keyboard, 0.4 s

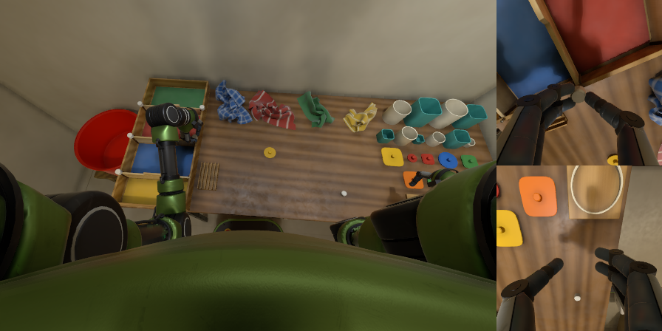R 609 710 171, 0 100 0, 2 0 -100, 45, tips 0 -32 146, 12 30 147, -12 30 147. L -225 738 418, -2 100 0, 56 1 83, 12, tips 0 16 145, 12 -15 146, -12 -12 146. Base. Head 0 69. Camera 836, 0 93 36, 100 0 0

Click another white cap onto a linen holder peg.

L> a1 f3 w1 x12
